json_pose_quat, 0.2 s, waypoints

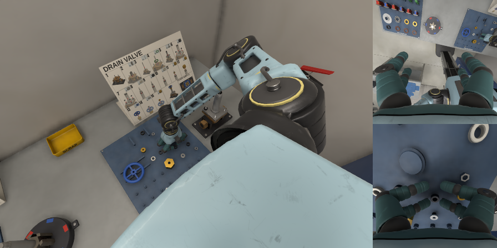R 355 -289 2, -1 0 -100, -21 -98 0, 16, tips 19 -16 109, 19 16 109, -19 16 109, -19 -16 109. L 394 240 641, 0 0 -100, 0 -100 0, 100, tips 19 58 131, 19 -58 131, -19 -58 131, -19 58 131. Base. Head -52 58. Camera 96 -55 727, 32 -42 -85, -79 -61 0
{"right": {"position": [0.355, -0.289, 0.002], "rotation": [0.001, -0.995, 0.104, 0.003], "gripper": 0.016, "thumb": [0.019, -0.016, 0.109], "index": [0.019, 0.016, 0.109], "middle": [-0.019, 0.016, 0.109], "ring": [-0.019, -0.016, 0.109]}, "left": {"position": [0.394, 0.240, 0.641], "rotation": [0.000, -1.000, -0.001, 0.001], "gripper": 0.100, "thumb": [0.019, 0.058, 0.131], "index": [0.019, -0.058, 0.131], "middle": [-0.019, -0.058, 0.131], "ring": [-0.019, 0.058, 0.131]}, "base": [0.000, 0.000, 0.000], "head": [-0.910, 1.010]}

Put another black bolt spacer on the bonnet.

{"right": {"position": [0.355, -0.290, -0.002], "rotation": [0.001, -0.995, 0.104, 0.002], "thumb": [0.019, -0.017, 0.109]}}
